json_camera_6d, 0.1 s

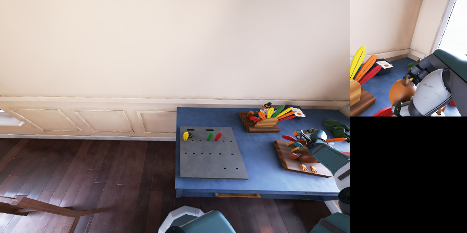R 742 104 682, 15 7 99, 91 -40 -11, 42, tips 15 18 124, 21 75 126, 3 74 125. Base. Head 70 50. Camera 855, 0 -64 -77
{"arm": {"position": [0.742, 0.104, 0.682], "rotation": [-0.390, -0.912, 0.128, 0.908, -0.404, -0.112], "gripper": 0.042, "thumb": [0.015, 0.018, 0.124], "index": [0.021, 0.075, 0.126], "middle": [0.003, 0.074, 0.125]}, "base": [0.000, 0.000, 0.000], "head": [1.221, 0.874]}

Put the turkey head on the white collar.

{"arm": {"position": [0.792, 0.132, 0.672], "rotation": [-0.346, -0.927, 0.145, 0.917, -0.367, -0.154], "gripper": 0.027, "thumb": [0.016, 0.031, 0.122], "index": [0.020, 0.066, 0.124], "middle": [0.004, 0.069, 0.125]}, "base": [0.000, 0.000, 0.000], "head": [1.221, 0.874]}
